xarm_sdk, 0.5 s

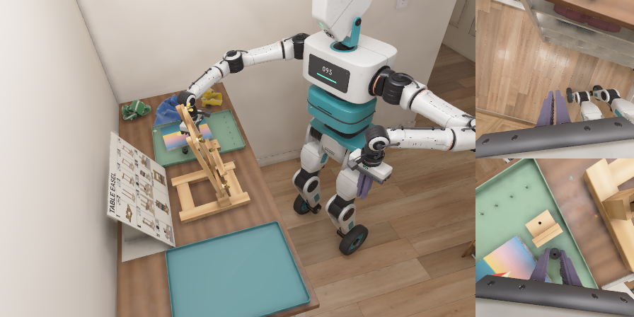R 605 -334 32, 0 0 -100, 85 53 0, 26. L 331 366 109, 0 0 -100, 5 -100 0, 6. Base. Camera 1069 767 1042, -38 -62 -69, -80 59 -9
right.set_servo_cartesian([605.0, -333.8, 31.5, -179.9, -0.1, 122.1])
right.set_gripper_position(174)
left.set_servo_cartesian([330.9, 365.8, 109.0, -180.0, 0.0, 3.1])
left.set_gripper_position(40)
base.move(0.0, 0.0, 0.0)

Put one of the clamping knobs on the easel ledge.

right.set_servo_cartesian([604.8, -334.2, 65.0, -179.9, -0.1, 122.4])
right.set_gripper_position(156)
left.set_gripper_position(53)
base.move(0.2, 0.0, 0.0)
